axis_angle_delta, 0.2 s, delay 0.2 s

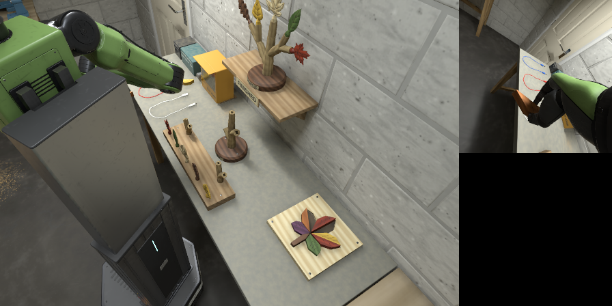R 286 -386 198, -19 -9 -98, 51 -86 -1, 10, tips 14 29 124, 15 65 125, 7 45 63, -11 43 56. Base. Camera -615 226 986, 33 -55 -77, -86 -51 0

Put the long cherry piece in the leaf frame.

position: -0.9 2.4 1.5; rotation: 0.26 -0.13 0.96 5.1; gripper: 0.0; thumb: 0.1 1.2 -0.3; index: 0.1 -1.1 -0.3; middle: 0.0 0.0 0.0; ring: 0.0 0.0 0.0
base: 0.0 0.0 0.0
